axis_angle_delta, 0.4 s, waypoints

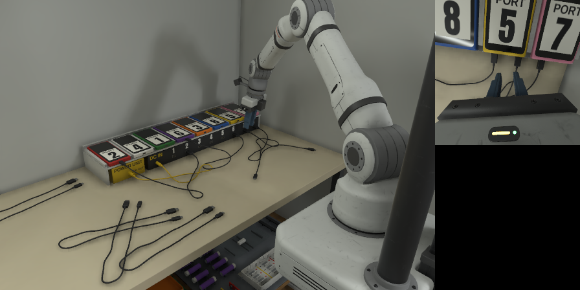R 678 -239 67, 17 4 -98, 25 -97 0, 24. Base. Camera -250 708 600, 69 -58 -43, -65 -76 0

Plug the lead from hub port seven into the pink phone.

position: -5.3 4.8 1.1; rotation: 0.01 0.01 1.00 28.5
